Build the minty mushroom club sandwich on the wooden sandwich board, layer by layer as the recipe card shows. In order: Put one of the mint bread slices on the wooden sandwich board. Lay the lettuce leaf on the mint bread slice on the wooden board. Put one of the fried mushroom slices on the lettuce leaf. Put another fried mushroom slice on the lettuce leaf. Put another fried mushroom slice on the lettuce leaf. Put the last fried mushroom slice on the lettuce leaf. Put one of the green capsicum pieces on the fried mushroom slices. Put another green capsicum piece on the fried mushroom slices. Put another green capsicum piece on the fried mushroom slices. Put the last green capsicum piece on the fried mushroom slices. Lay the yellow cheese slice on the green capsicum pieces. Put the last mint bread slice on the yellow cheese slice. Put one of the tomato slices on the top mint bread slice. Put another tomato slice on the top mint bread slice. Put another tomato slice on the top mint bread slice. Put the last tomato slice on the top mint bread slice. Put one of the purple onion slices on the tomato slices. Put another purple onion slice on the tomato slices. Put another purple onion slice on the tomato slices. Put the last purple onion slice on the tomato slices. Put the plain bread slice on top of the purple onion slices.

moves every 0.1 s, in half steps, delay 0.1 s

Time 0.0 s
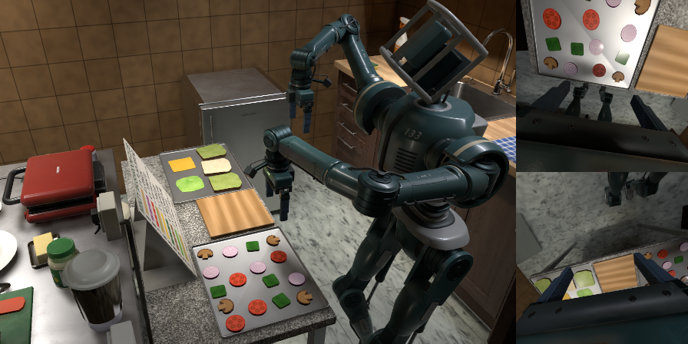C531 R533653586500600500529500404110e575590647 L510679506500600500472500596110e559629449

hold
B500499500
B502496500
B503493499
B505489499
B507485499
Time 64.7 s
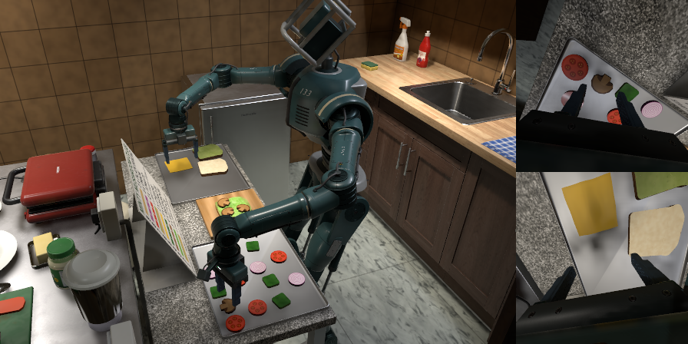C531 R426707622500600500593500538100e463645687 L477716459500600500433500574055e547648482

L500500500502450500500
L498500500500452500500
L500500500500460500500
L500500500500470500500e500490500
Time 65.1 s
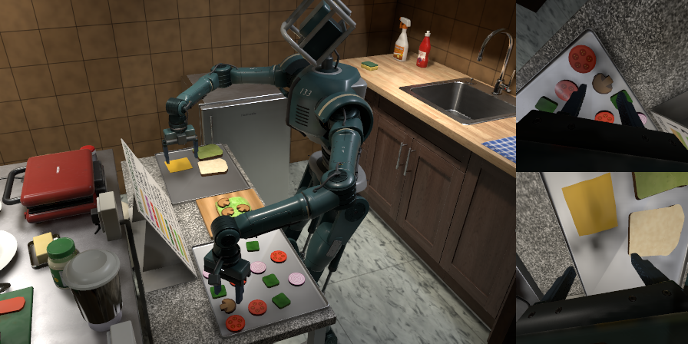C531 R426707622500600500593500538100e463645687 L477716459500600500412500547055e547648482

L500500500500484500500
hold
hold
L502500498
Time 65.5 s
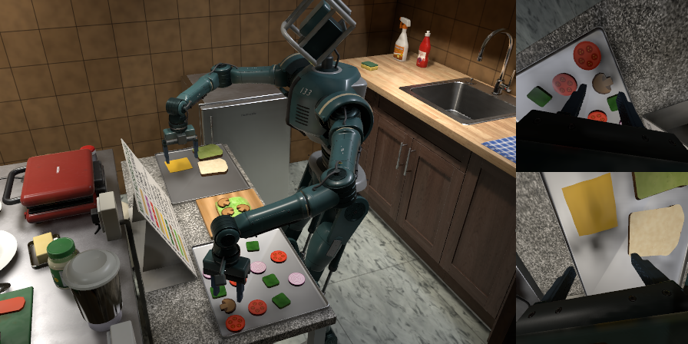C531 R426707622500600500593500538100e463645687 L477716459500600500406500534055e547647482

hold
hold
hold
L498522498
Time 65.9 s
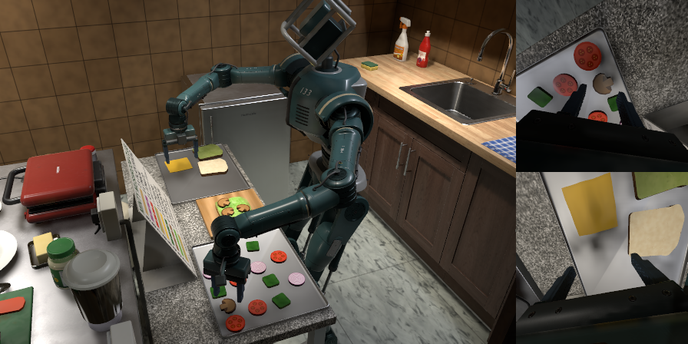C531 R426707622500600500593500538100e463645687 L477716459500600500406500534055e547647482

L496542497
L496546499
L498536500
L500520502
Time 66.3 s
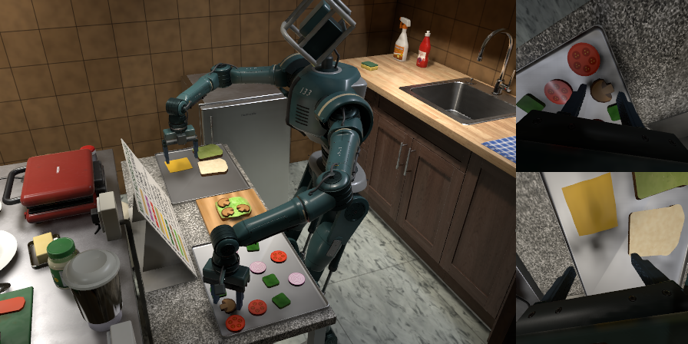C531 R425707622500600500593500538100e463645687 L476724458500600500406500534055e545649483

hold
hold
L500502500500500500486
hold
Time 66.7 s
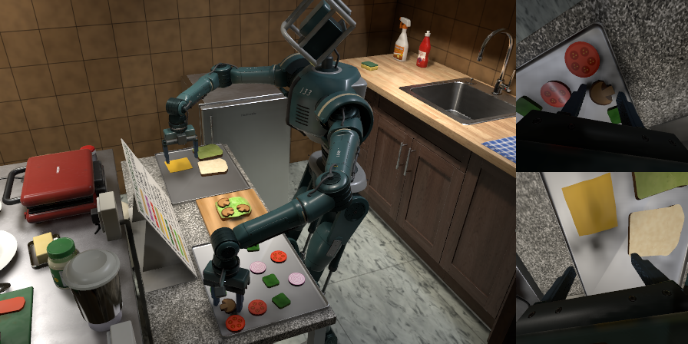C531 R426707622500600500593500538100e463645687 L476725458500600500406500534055e544650483

hold
hold
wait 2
L500490500
L500478502
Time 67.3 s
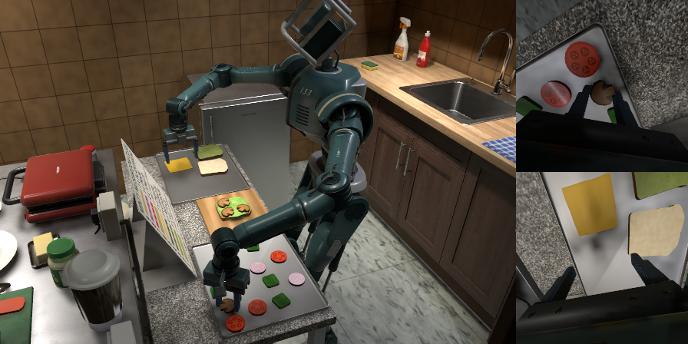C531 R426707622500600500593500538100e463645687 L476725458500600500406500534041e544650483

L500466514
L500460532
L500464563500502500500
L502476591
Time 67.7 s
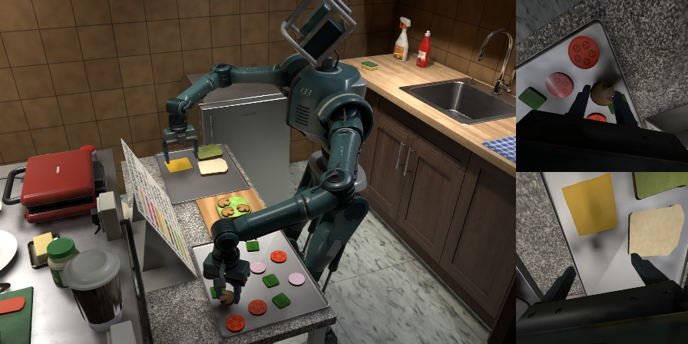C531 R426707622500600500593500538100e463645687 L476719462500600500406500534041e547648482

L504484608500504500500
L506488610
L507490612502504500500
L507492612
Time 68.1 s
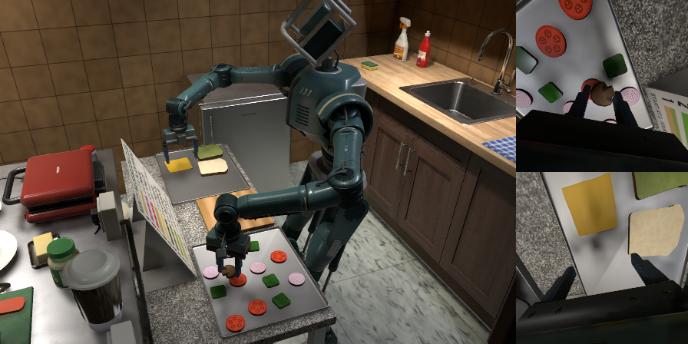C531 R426707622500600500593500538100e463645687 L477715482499600499407500536041e551646481

L507492612502504500500
L505492612
L505490612500504498500
L505490610e457504512
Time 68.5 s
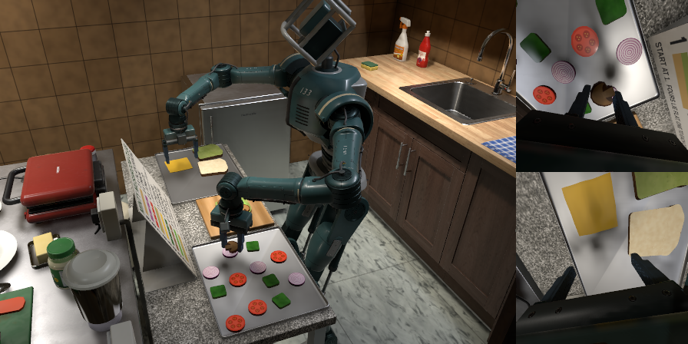C531 R426707622500600500593500538100e463645687 L478713506499600500408499538041e549647482

L506492608500504500500e453502514
L506494608e450504517
L506496608502504500500
L505494610
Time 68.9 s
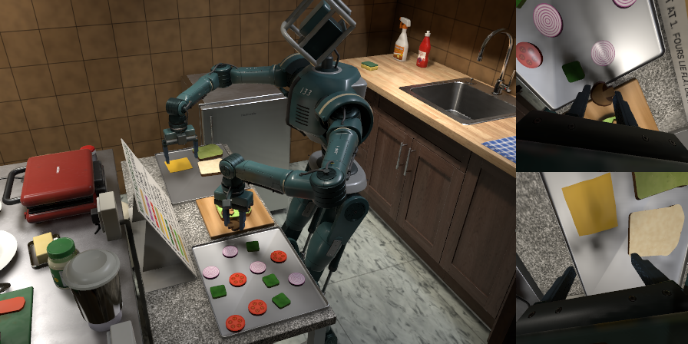C531 R426707622500600500593500538100e463645687 L479711529500600499409500541041e539648484

L505494610502504500500
L506492610
L506492608500504500500
L503494602
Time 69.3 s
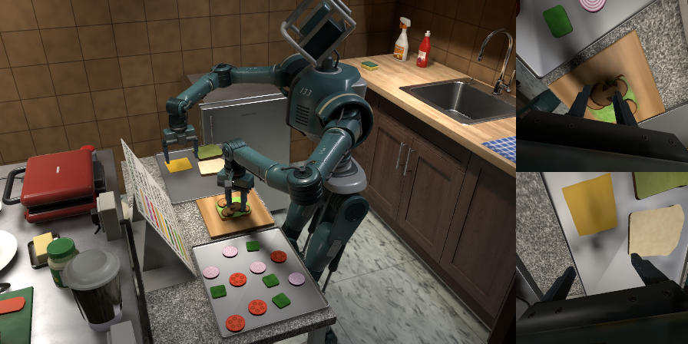C531 R426707622500600500593500538100e463645687 L480710552500600500410500543041e525651492

L503502580
L503512554502502500500
L503516526
L501514508
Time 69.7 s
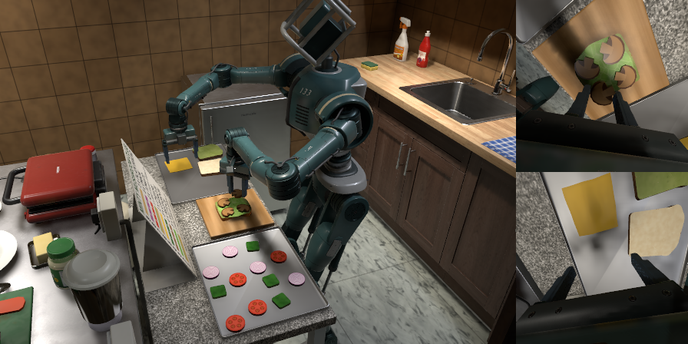C531 R425707622500600500593500538100e463645687 L481710569500600500410500544041e513654501

L500510500500500500500
L500506500
hold
hold
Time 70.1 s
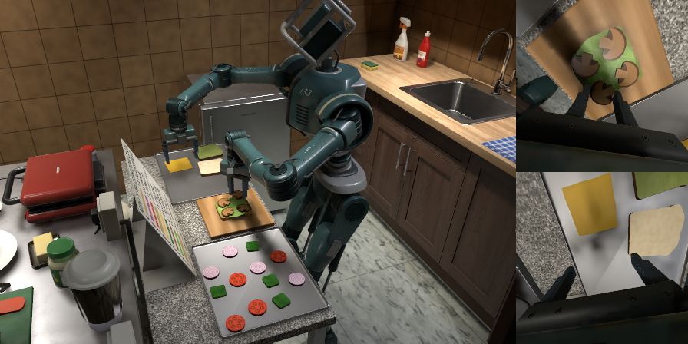C531 R426707622500600500593500538100e463645687 L481713570500600500410500545041e513655502

L500500500
hold
L500502500
L500514500
L500524500
L500526500
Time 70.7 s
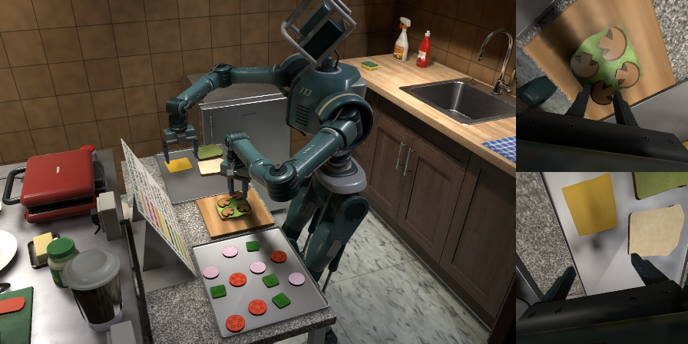C531 R426707622500600500593500538100e463645687 L481715570500600500410500545041e513656502

L500520500500500500509
L500512502
hold
L500500500
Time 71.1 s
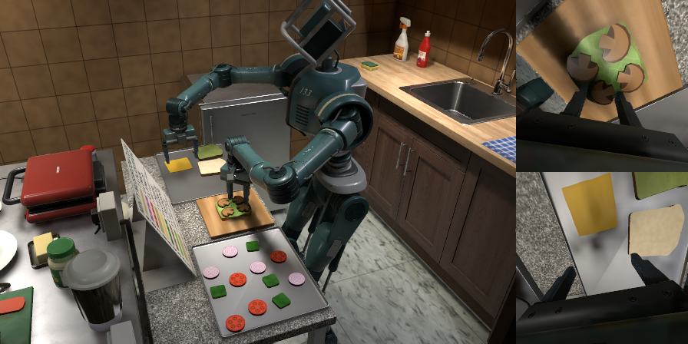C531 R426707622500600500593500538100e463645687 L481718571500600500410500545050e513658502

hold
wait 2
L500488500
L502476498
L508470483500502500500
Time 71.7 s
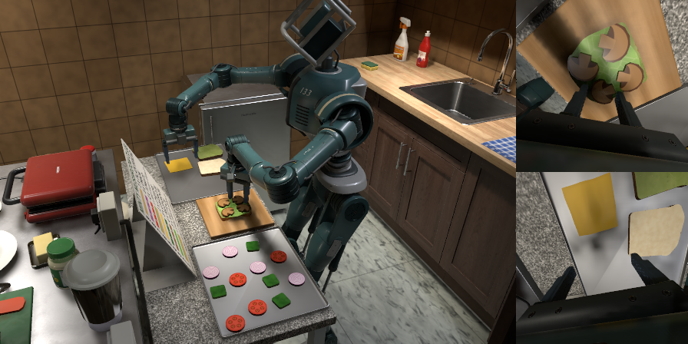C531 R426707622500600500593500538100e463645687 L481716570500600500410500545050e513657502

L513472462500506500500
L519480431500510500500
L526492410500514500500e577476439
L531500397500514500500e591476440
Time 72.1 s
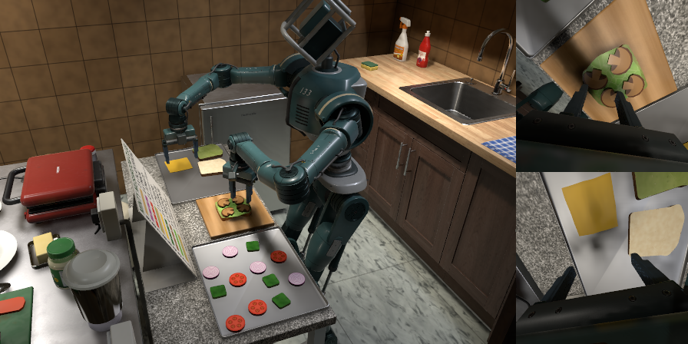C531 R425707622500600500593500538100e463645687 L484711560500600500413499549050e519654496

L531500395500514500500e596476447
L528498391500516498500
L528498391500516498500
L528498391498514500500
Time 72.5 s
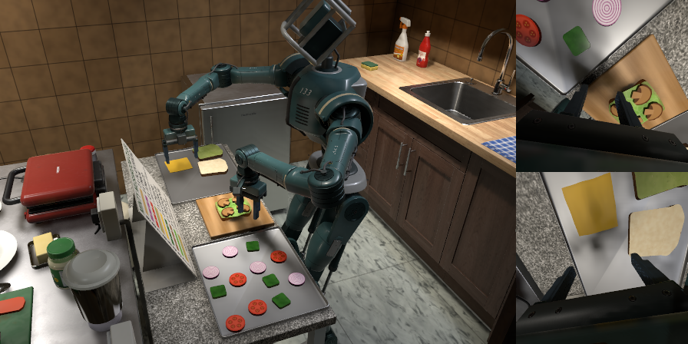C531 R426707622500600500593500538100e463644687 L491711538500600501419500559050e540648484

L528498391498514500500
L528498391500516500500
L528498391500516500500
L528498393500516500500
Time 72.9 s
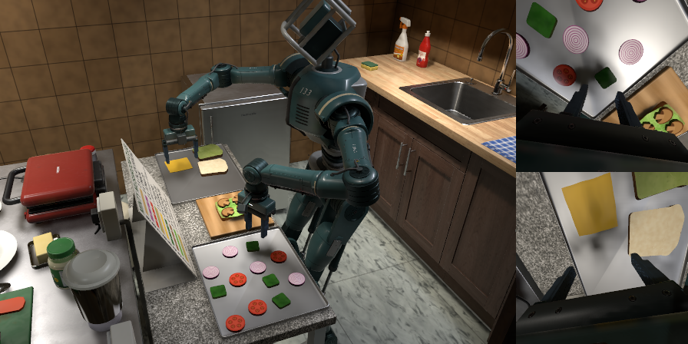C531 R426707622500600500593500538100e463644687 L497711515500600501426499567050e560644480

L529498395500514498500
L529500395498514500500
L531500397498516500500
L531500395498516500500
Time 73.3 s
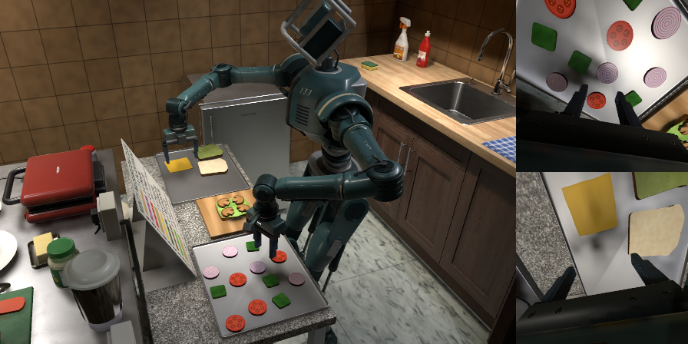C531 R426707622500600500593500538100e463644687 L503711493500600500433499575050e574641480

L527498396500516500500
L527500396500516500500
L527506402500514500500
L522518424498510498500
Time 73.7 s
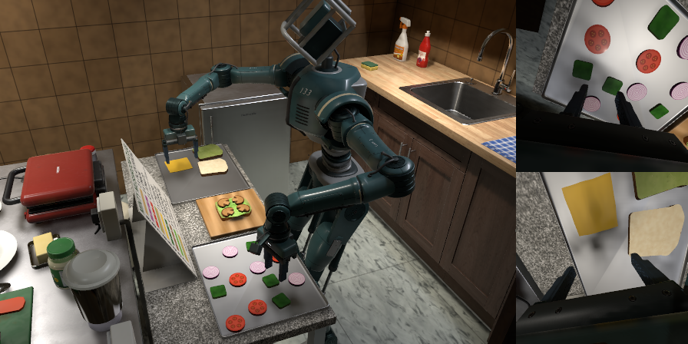C531 R426707622500600500593500538100e463644687 L510711471500600501442499582050e581638482

L514526454498506500500
L505524479
L501516494
L500510500
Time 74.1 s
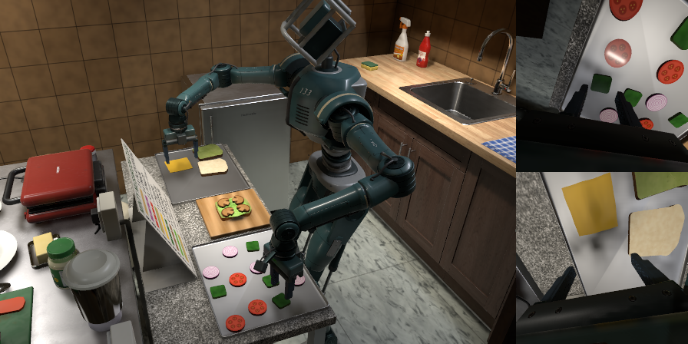C531 R426707622500600500593500538100e463644687 L512715462500600500446499584050e582639482

L500508500
hold
hold
hold
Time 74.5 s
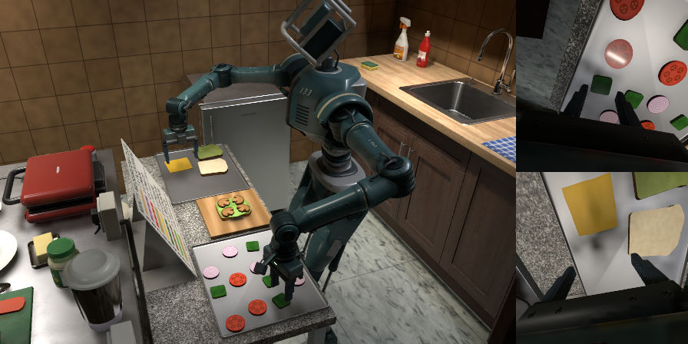C531 R426707622500600500593500538100e463644687 L512716462499600500446500584050e581639481

L500520500
L500540500
L498546500
L498534500
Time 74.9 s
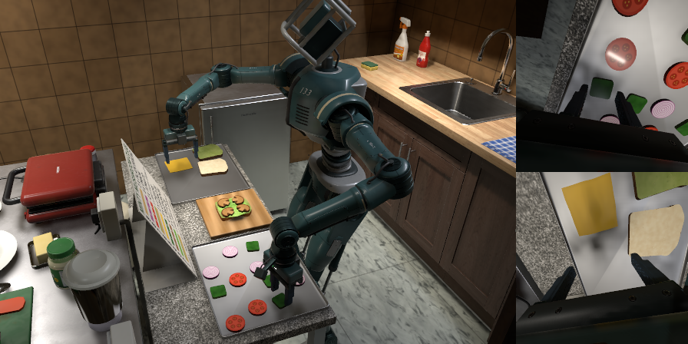C531 R426707622500600500593500538100e463644687 L512722462500600500446500584050e580639481

L500520500
hold
hold
L500500500500502500487
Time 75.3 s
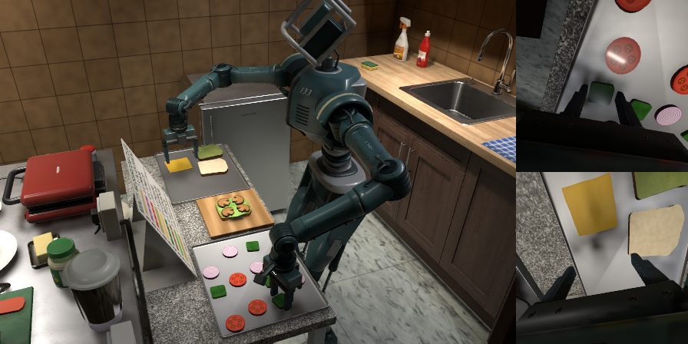C531 R426707622500600500593500538100e463644687 L512725462500600500445500584050e578640481

hold
L500500500500500500500
hold
hold
hold
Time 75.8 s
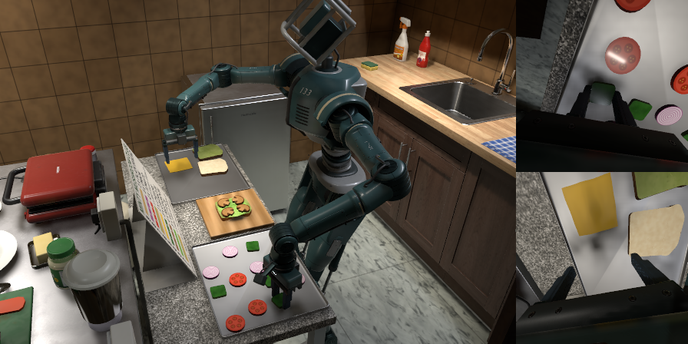C531 R426707622500600500593500538100e463644687 L512725462500600500446500584039e578640481

L500490500500500500496
L498478502500500500509
L495466511500498500497
L490462528500494500500
L477468557500490500500
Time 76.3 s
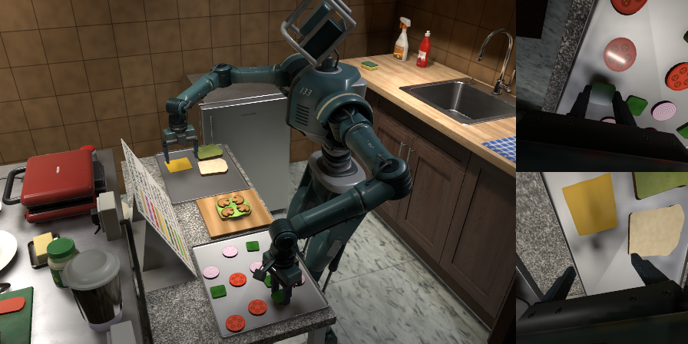C531 R426707622500600500593500538100e463644687 L512721463500600500445500584038e579640481

L467476585500486500500
L461482600500484500500
L461484600500484500500
L461486598502484500496
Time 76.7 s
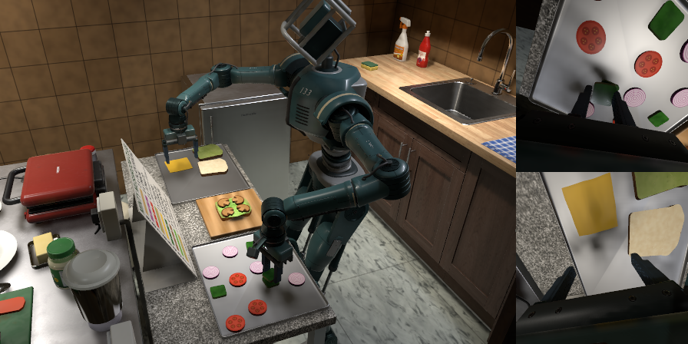C531 R426707622500600500593500538100e463644687 L505716479500600500438500578036e578640481

L460488596502482500509e451510494
L458488596500482500497e439510496
L457488601500484500500e433510499
L459488602502484500500e426514504
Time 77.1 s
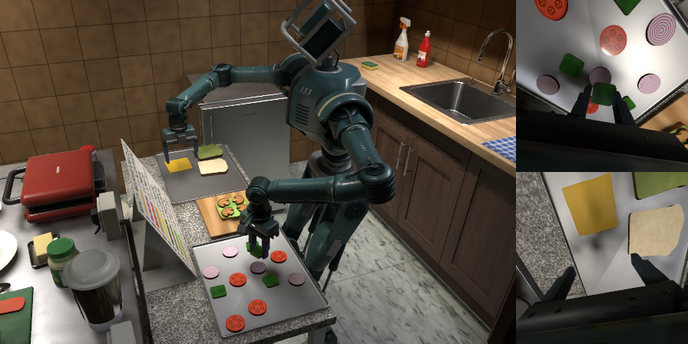C531 R426707622500600500593500538100e463644687 L497713499500600500429500570036e568642480

L459488604502482500500e418514509
L457488604500482500500e411512514
L455490603500484500496
L457488599500484500509
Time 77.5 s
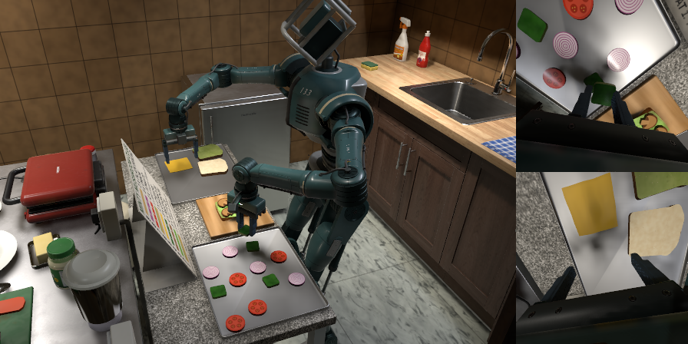C531 R426706622500600500593500538100e463644687 L487710521500600500421500561035e551645481

L459486598502482500497
L459488598502482500496
L460494594500484500509
L468502575500488502497
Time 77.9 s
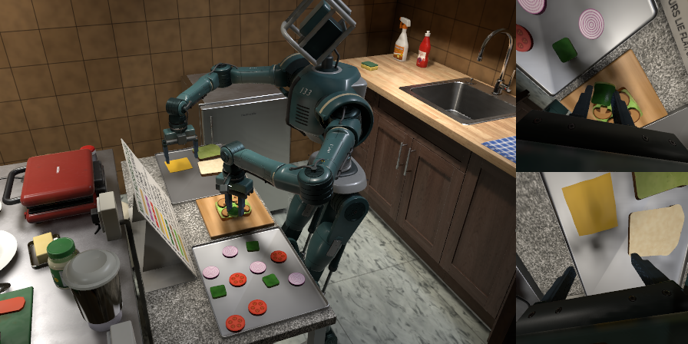C531 R426707622500600500593500538100e463644687 L478708542501600500414500550034e531648488

L479510551500492502500
L491514525
L497514508
L498512500
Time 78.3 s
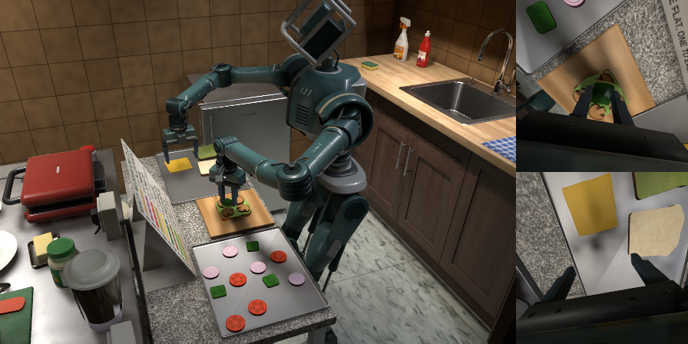C531 R426707622500600500593500538100e463644687 L473709553500600500411500545034e520650495

hold
L500504500502500500490
L500502500500500500490
L500500500500500500505
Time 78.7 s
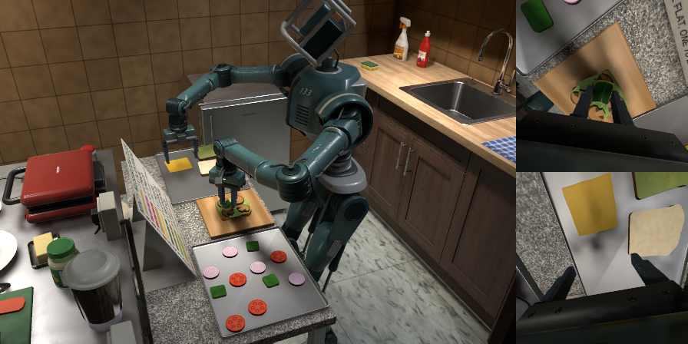C531 R426707622500600500593500538100e463644687 L473711554500600500411500545028e520651495

hold
hold
hold
hold
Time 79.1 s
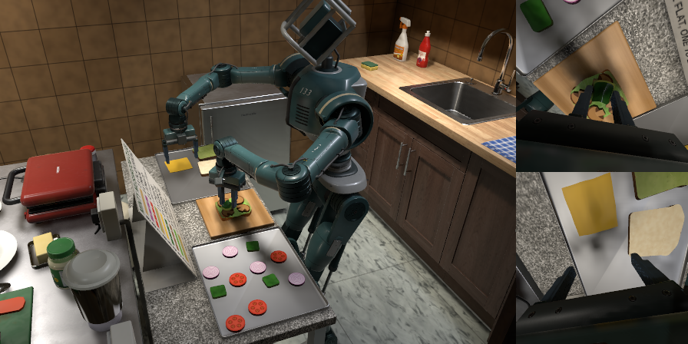C531 R426707622500600500593500538100e463644687 L473711554500600500411500545035e520651495

L500514500
L498526500500500500496
L498528500500500500509
L500520500500500500514
L500512500e498496500
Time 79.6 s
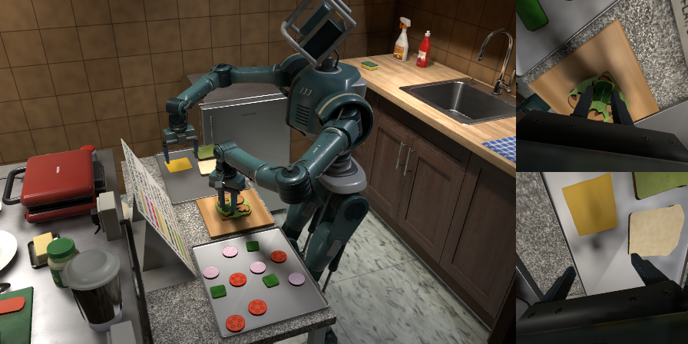C531 R426707622500600500593500538100e463644687 L473715554500600500411500545035e520653495

Le498494500
hold
hold
hold
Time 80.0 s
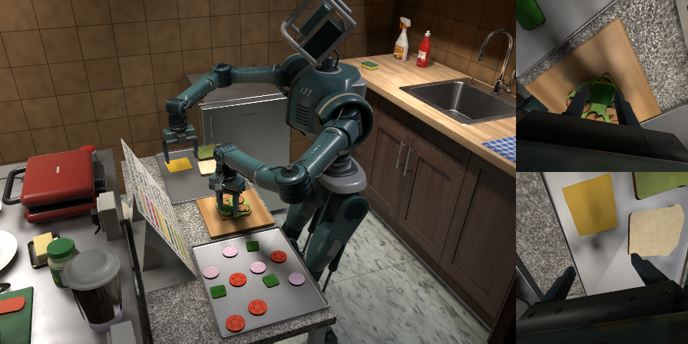C531 R426707622500600500593500538100e463644687 L473716554500600500411500545047e520653495

L502490500
L503478496500498500500
L512472480500490500500
L521474459500482500505
L536484435500472500500
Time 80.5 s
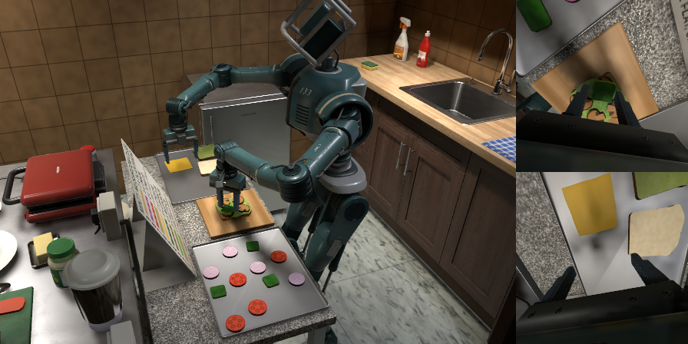C531 R425707622500600500593500538100e463644687 L474713552500600500409500542047e522651494

L546492417500464500500
L551498411500462500500
L551500411500460500500
L549502411500460498500
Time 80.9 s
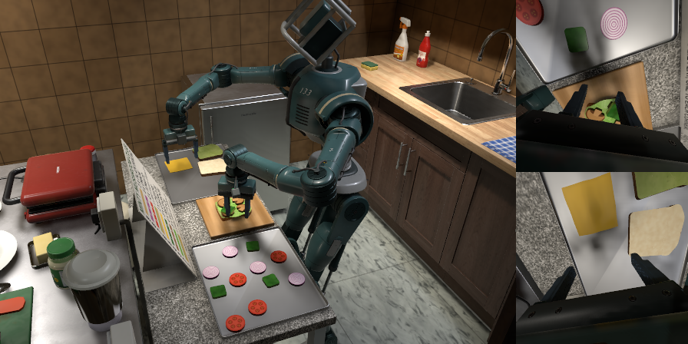C531 R426707622500600500593500538100e463644687 L482710536499600500402499520052e538648485

L545506415500462498500
L536518435500472500500
L523528461500482500500
L510526483
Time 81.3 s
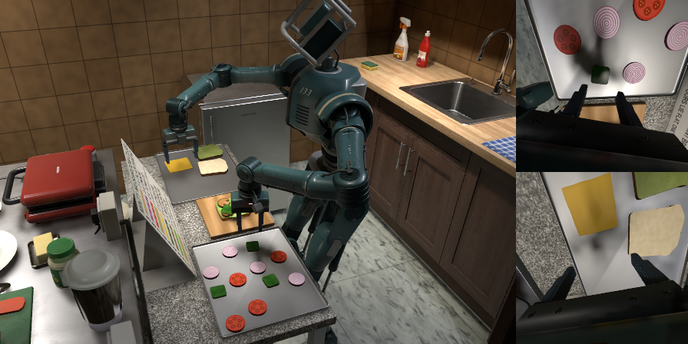C531 R426707622500600500593500538100e463644687 L492712519500600501400500494052e556646481

L501518496
L500510500
L500506500
hold
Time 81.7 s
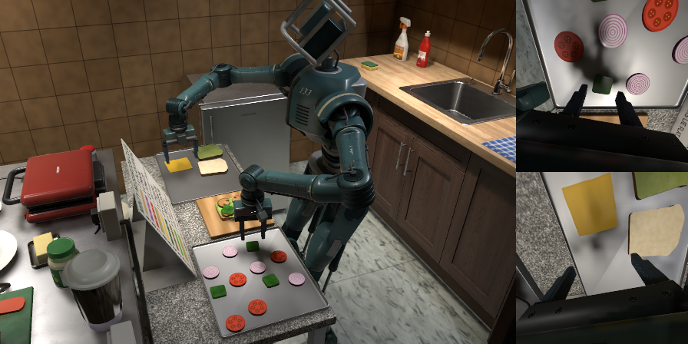C531 R426707622500600500593500538100e463644687 L493716517500600500400500490052e558646480

hold
hold
L500520502
L500540502498498500500
